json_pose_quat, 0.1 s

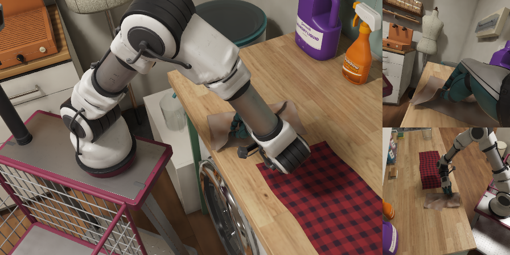R 410 -440 944, 22 53 -82, 80 38 47, 0, tips 15 37 125, 16 53 126, 7 44 72, -10 41 64. Camera -238 -686 1668, 61 35 -71, 40 -91 -11
{"arm": {"position": [0.410, -0.440, 0.944], "rotation": [0.036, -0.467, -0.831, -0.301], "gripper": 0.000, "thumb": [0.015, 0.037, 0.125], "index": [0.016, 0.053, 0.126], "middle": [0.007, 0.044, 0.072], "ring": [-0.010, 0.041, 0.064]}}

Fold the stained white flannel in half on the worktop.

{"arm": {"position": [0.410, -0.440, 0.943], "rotation": [0.031, -0.466, -0.832, -0.298], "thumb": [0.015, 0.040, 0.124], "index": [0.016, 0.050, 0.125]}}
